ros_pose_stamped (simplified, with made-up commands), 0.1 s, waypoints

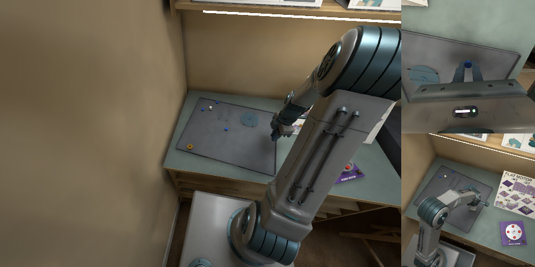R 479 -113 83, 0 0 -100, -99 -15 0, 17. Base. Camera -3 163 682, 59 11 -80, 18 -98 0
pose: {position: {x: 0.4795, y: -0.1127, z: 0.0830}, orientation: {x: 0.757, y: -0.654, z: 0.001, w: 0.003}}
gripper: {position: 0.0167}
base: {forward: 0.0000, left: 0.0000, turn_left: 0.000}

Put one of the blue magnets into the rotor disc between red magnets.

pose: {position: {x: 0.4786, y: -0.1282, z: 0.0876}, orientation: {x: 0.757, y: -0.654, z: 0.001, w: 0.002}}
gripper: {position: 0.0117}
base: {forward: -0.0001, left: 0.0000, turn_left: 0.000}
